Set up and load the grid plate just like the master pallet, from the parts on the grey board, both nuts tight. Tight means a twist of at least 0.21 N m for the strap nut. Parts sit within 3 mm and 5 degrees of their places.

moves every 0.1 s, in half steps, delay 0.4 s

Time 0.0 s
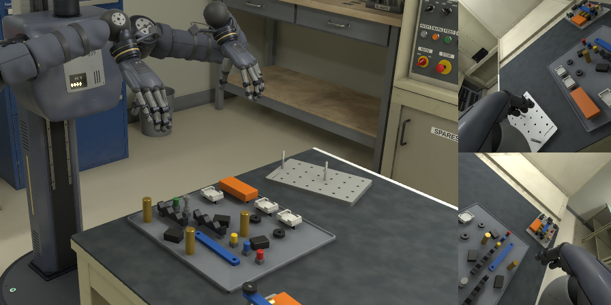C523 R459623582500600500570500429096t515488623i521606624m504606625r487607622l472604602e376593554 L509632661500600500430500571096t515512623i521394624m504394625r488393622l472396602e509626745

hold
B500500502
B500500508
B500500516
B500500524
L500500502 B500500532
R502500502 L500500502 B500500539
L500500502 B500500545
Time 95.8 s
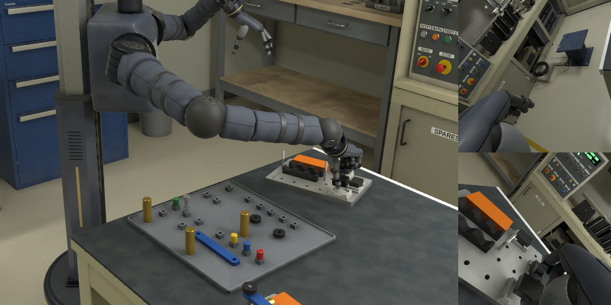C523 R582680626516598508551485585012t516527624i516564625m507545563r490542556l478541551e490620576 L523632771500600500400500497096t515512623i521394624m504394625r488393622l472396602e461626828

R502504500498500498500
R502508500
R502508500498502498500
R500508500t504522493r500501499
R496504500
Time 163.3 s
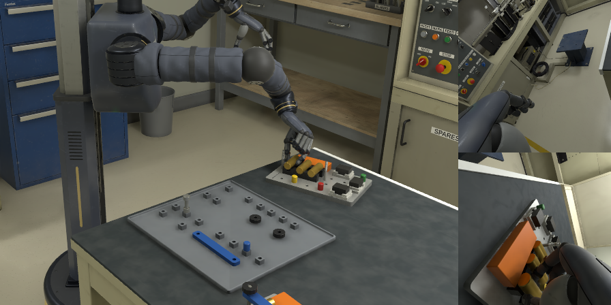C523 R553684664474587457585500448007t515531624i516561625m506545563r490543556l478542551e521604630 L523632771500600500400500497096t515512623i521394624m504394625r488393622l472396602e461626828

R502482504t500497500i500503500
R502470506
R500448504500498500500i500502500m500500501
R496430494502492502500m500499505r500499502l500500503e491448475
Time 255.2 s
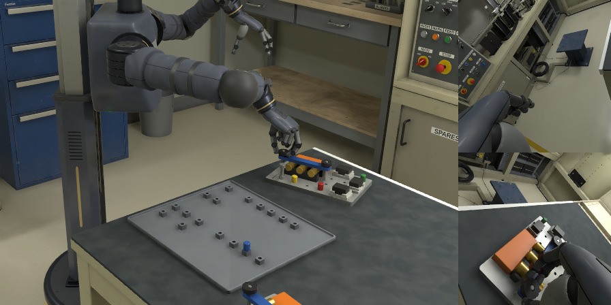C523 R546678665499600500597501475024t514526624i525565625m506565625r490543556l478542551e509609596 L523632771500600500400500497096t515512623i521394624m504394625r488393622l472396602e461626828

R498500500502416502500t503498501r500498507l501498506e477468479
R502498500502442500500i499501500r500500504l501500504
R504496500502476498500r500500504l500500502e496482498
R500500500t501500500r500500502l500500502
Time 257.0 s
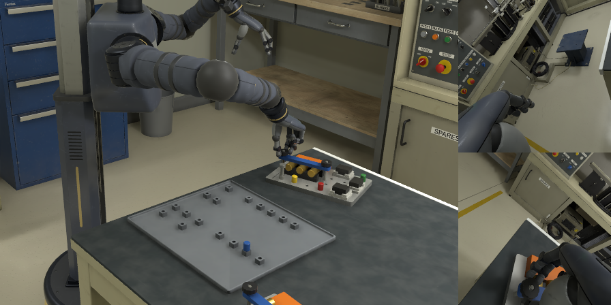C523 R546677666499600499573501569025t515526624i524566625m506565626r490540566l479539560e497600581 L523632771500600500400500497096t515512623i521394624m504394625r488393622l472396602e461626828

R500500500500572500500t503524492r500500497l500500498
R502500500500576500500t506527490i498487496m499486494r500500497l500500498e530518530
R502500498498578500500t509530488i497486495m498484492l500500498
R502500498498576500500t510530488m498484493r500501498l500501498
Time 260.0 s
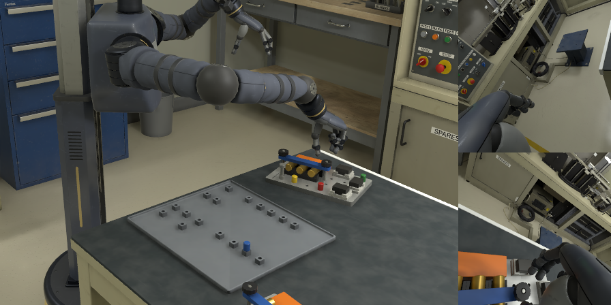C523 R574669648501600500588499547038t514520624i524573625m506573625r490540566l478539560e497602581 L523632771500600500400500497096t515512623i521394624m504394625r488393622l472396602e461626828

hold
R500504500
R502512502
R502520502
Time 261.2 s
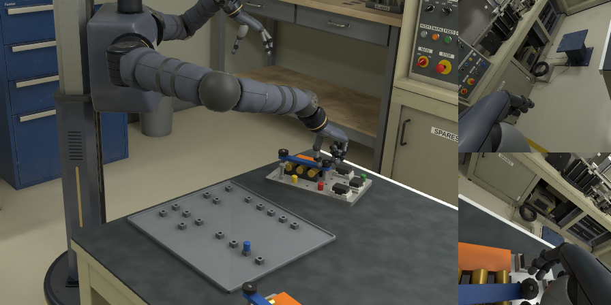C523 R575677648502600500588498547038t514520624i524573625m506573625r490540566l479539560e498606582 L523632771500600500400500497096t515512623i521394624m504394625r488393622l472396602e461626828

Rt500504500i500495500m500495500
Rt500504500i500495500m500495500
Ri500495500m500495500
Rt500499500i500494500m500495500
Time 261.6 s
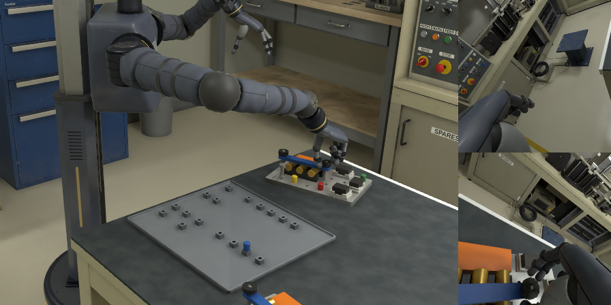C523 R575677648502600500588498548033t515522624i524570625m506570625r490540566l479539560e498606582 L523632771500600500400500497096t515512623i521394624m504394625r488393622l472396602e461626828

Rt500502500i500498500m500499500
Rt501515496i499493497m500495497r500500498l500500498
Rt502527491i498488495m499490495r500500497l500500497
Rt503532488i498485494m499487494r500500497l501500497
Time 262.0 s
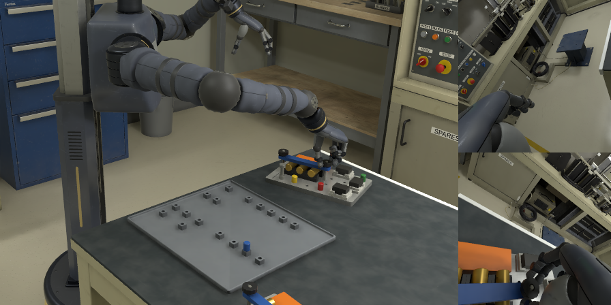C523 R575677648502600500588498547025t515524624i524565626m506565626r490540566l479539560e498606582 L523632771500600500400500497096t515512623i521394624m504394625r488393622l472396602e461626828

R498500500500522502500t503525492i498487496m500490496r500500497l501501497e502510500
R500500502500552502500t503520494i498488496m500492497r500500497e504532504 Le496496502
R500500500502572500500t505522493i497487496m500491497r500500497l500500498
R500500500502586500500t506526491i497486496m500489496r500500497l500500498
R502500500500594500500t507529489i497484494m500487494l500500498
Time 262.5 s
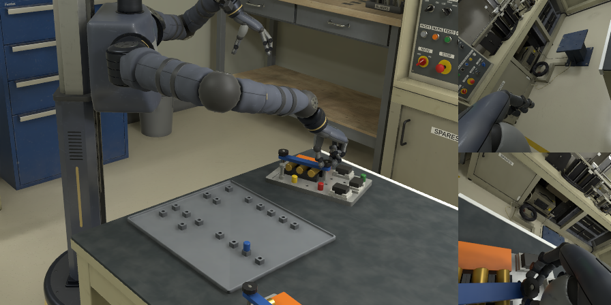C523 R575678648502600500588498547021t514528624i524565625m505563624r490540564l479539557e498606582 L523632771500600500400500497096t515512623i521394624m504394625r488393622l472396602e461626828

R502500500500596500500r500501497l500501498
R502500500500598500500t512529490i497485495l500501498e548510567
R500498500500598500500t516528490m499489495
R500498502500588500500t520527490r500501499l500501499e540502570
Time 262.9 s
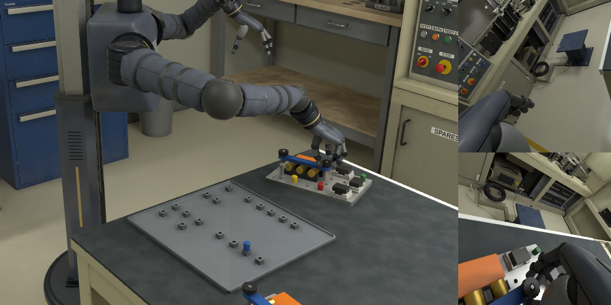C523 R575678648501600501600499499021t512528624i524564625m506563625r490540560l479540554e501612585 L523632771500600500400500497096t515512623i521394624m504394625r488393622l472396602e461625828

R502498508502552500500t520528489i497481494m499492498
R506498506500518500500
R506498508t520528489i497480493r500501499
hold
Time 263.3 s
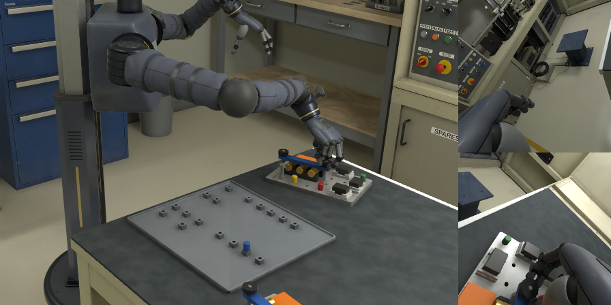C523 R574678646501600500573499432013t505532622i523562625m506557622r490541557l478541552e510615598 L523632771500600500400500497096t515512623i521394624m504394625r488393622l472396602e461625828

R502502500500500500500t521530488i498480492m500495498r499501499
L502502504
hold
Rt519530487i495478491m500498499
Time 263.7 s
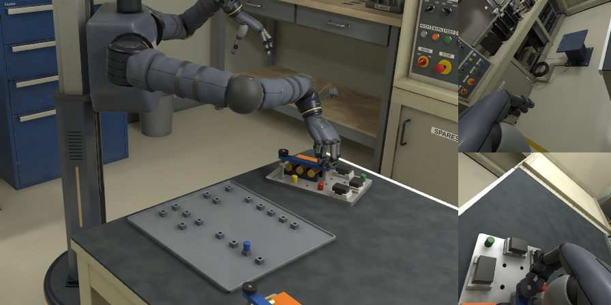C523 R574678647502600500555499416012t507532623i523563626m505556623r490542557l478541551e513615604 L523632771500600500400500497096t515512623i521394624m504394625r488393622l472396602e461626828

Rt519529487m501500500
Rt514527490i495480492
R510500505502470500500t509512497i497490497m500499500
R513500509502428500500t500499500i501500500m499500500
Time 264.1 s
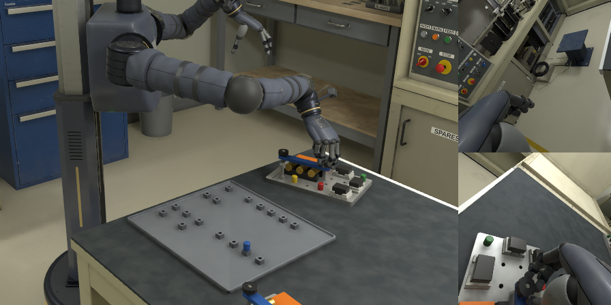C523 R573678646502600499555499416011t509532623i526563626m505553622r490543556l478542551e513615603 L523632771500600500400500497096t515512623i521394624m504394625r488393622l472396602e461625828

R513500509500406500500t500499500i501501500m499501500e464486440 L502500498
R509500512500402500500t500498500i501503500m500503500e460482440
R505500512500400500500t501499500i500503500m500504500e454488439
R503500512500398498500t503493500i500508499m501514501r500498502l500499502e457488446
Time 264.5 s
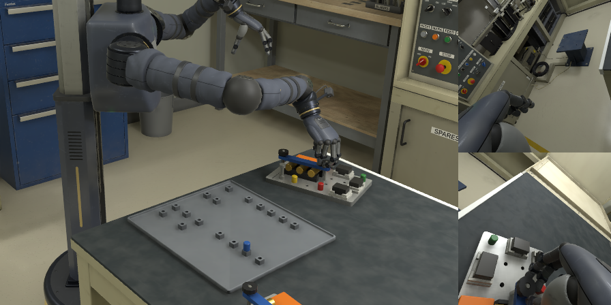C523 R574678646501600500574499432014t509530624i525564626m505553622r489543556l478542551e510614598 L523632771500600500400500497096t515512623i521394624m504394625r488393622l472396602e461625828

R503498510500406498500t505491500i498507499m501518502r500498506l500499503
R500498508500418500500t504495500i498504499m502518502r500500505l501497504e481482477
R500498500500432500500m501508502r500500503l501499505e487484485
R500498496502458498500i499499500m501500501r500500502
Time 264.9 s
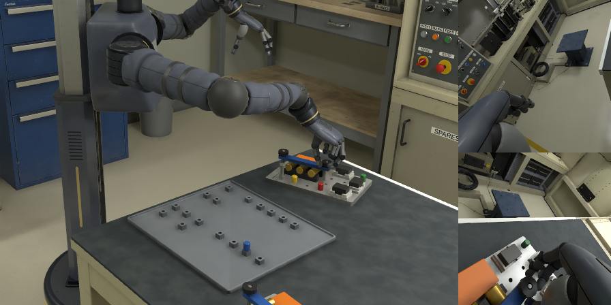C523 R575678647501600499600499490020t509527624i526568626m504557622r489542556l478541551e503612588 L523632771500600500400500497096t515512623i521394624m504394625r488393622l472396602e461625828

R502498496t501501501r500500502l500501503 L500500498
Rm500497500r500500502l500500502
Rr500500502
Rt501504500i500497500m500497500r500499503
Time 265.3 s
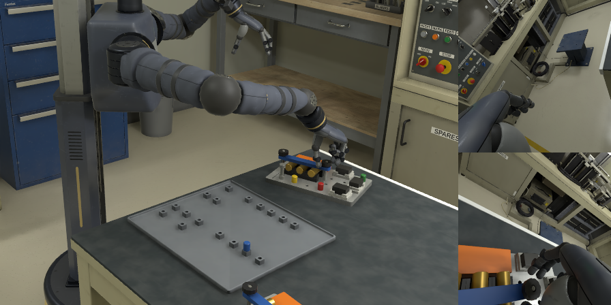C523 R575678648501600499589499545039t514520624i524573625m506576625r490541562l478539557e499608582 L523632771500600500400500497096t515512623i521394624m504394625r488393622l472396602e461625828

Rt500506500i500496500m500495500l501500501
Ri500496500
Rt500505500i500496500m500495500
Rt500500499i500496500m500495500
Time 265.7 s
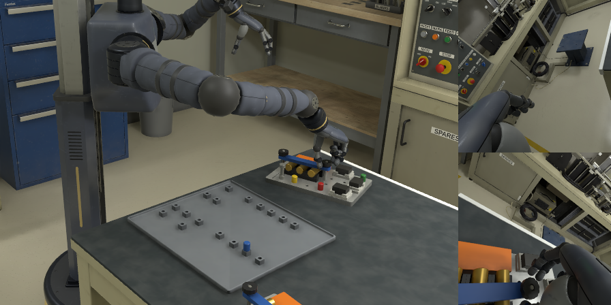C523 R575678648502600500588499548036t515521625i523572625m506572625r490541564l478539559e498608581 L523632771500600500400500497096t515512623i521394624m504394625r488393622l472396602e461625828

Ri500496500m500495500
Rt500502500i501500500m499500500
R500500502t501514497i499496499m500496498r500500498l500500499 L498500502
Rt503526493i498490497m500491496r500500497l500500497 L498500500
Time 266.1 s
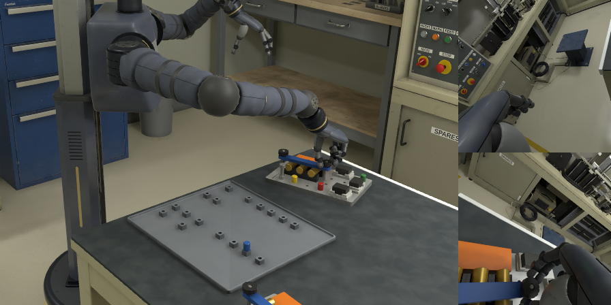C523 R575678648502600500588499548026t515526625i523567625m506566625r490540566l479539560e498608581 L523632771500600500400500497096t515512623i521394624m504394625r488393622l472396602e461625828

Rt504533488i498486495m500487494 L500500500
R500500502500504500500t504531488i498486495m499487494r500500497l501501497
R500500504500530500500t505531488i498485495m499486494r500500497
R500500502502560500500l501501498
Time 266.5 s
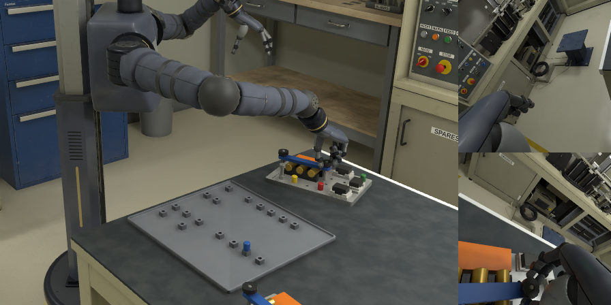C523 R575678648501600500588499548023t515527624i524566625m506564625r490540565l479539559e498608581 L523632771500600500400500497096t515512623i521394624m504394625r488393622l472396602e460625828

R502500502502578500500r500500497l500500498
R502500502502588500500
R502498502500594500500t508531488r500501497l500500498
R502500500500598500500e548508561
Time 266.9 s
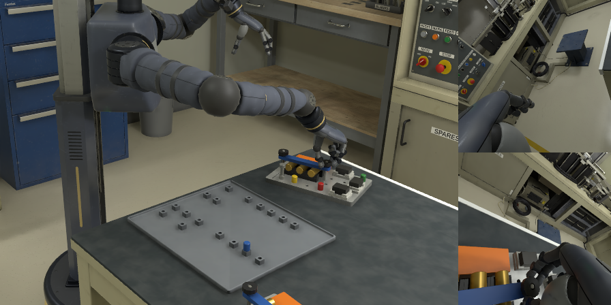C523 R575678648501600500594499533020t512529624i524565625m506563624r490540562l479540556e498609582 L523632771500600500400500497096t515512623i521394624m504394625r488393622l472396602e461625828

R502498500500600498500t512530488r500501498l500501498
R502498502500600498500t517530488i497486495m499488495r500501498
R502496506502580500500t519530488i497484495m499489496
R507496510502540500500t521528489i497483494m500493497r500501499l500501499
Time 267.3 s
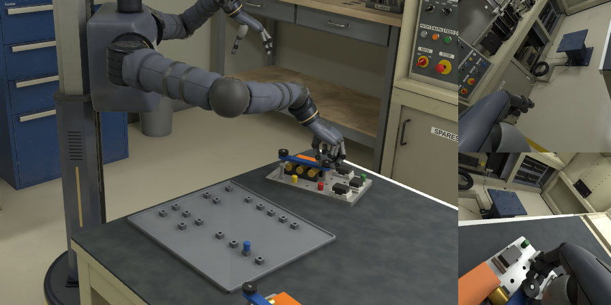C523 R575678648501600501594500467019t507530623i524564625m506562624r490540558l478540553e504612589 L523632771500600500400500497096t515512623i521394624m504394625r488393622l472396602e461625828

Rt512525490i498485495m500495498r500502499
hold
R511496509500500498500t513525490i498484495m500494498
hold
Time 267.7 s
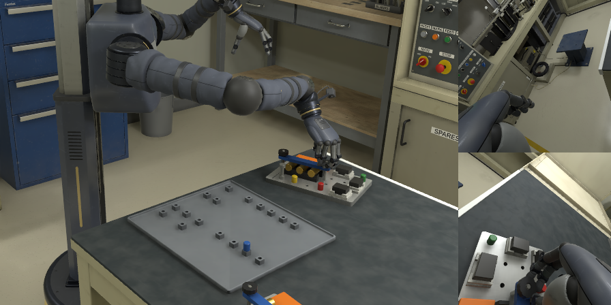C523 R573678646501600500557500418006t505537621i523563625m505553621r490542556l478541551e512615602 L523632771500600500400500497096t515512623i521394624m504394625r488393622l472396602e461626828

R502502502500500500500
hold
Rt514524490i498483494m500493497
hold
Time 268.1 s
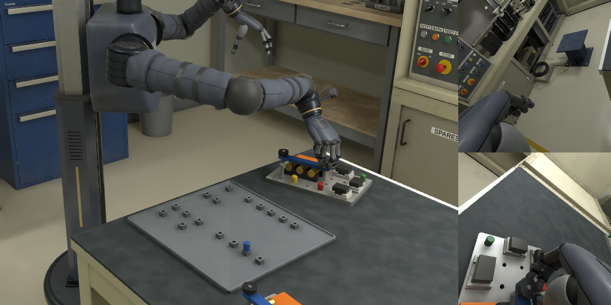C523 R574678646501600500555499416004t503538621i523562625m505553622r490543556l478542551e513615603 L523632771500600500400500497096t515512623i521394624m504394625r488393622l472396602e461626828

R506500506502486500500t513522492i497484494m499494497
R509498512502450500500t510505499i498493497m500503500r500498502l500499501
R507496520500416500500t505482505i499507500m500511501r500498506l501499504e471482448
R503494520500402498500t503471506i501514502m500515502r500497507l501497508e462484440
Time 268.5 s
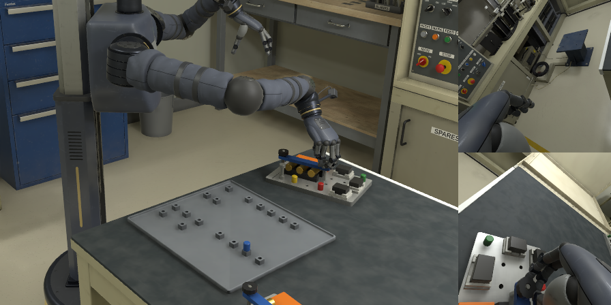C523 R573678646501600499555499416000t504541620i525561625m506551622r490543556l478542551e513615603 L523632771500600500400500497096t515512623i521394624m504394625r488393622l472396602e461626828

R501496518502400498500t504469506i500514502m500513502r500499507e456490438
R497500516500400500500t508471505i500508501e457490444
R500500508498404500500t513482502r500500502l500500502e461490454
R500500498500416500500t506499500m500500499r500500502e470484466
